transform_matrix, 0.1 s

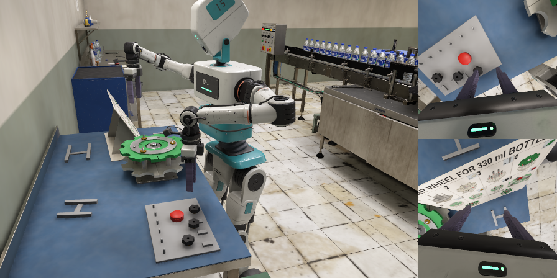R 360 -380 257, 0 0 -100, -64 -77 0, 98. L 409 337 105, -1 -1 -100, -60 -80 1, 52. Base. Camera 897 1263 699, -48 -79 -37, -86 52 1
right matrix: 0.771 -0.637 0.001 0.360 -0.637 -0.771 -0.004 -0.380 0.003 0.002 -1.000 0.257; gripper: 0.098
left matrix: 0.803 -0.596 -0.005 0.409 -0.596 -0.803 -0.009 0.337 0.001 0.010 -1.000 0.105; gripper: 0.052
base: 0.000 0.000 0.000

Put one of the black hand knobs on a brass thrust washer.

right matrix: 0.771 -0.637 0.001 0.360 -0.637 -0.771 -0.004 -0.379 0.003 0.003 -1.000 0.258
left matrix: 0.843 -0.538 -0.001 0.416 -0.538 -0.843 -0.001 0.371 -0.001 0.002 -1.000 0.079
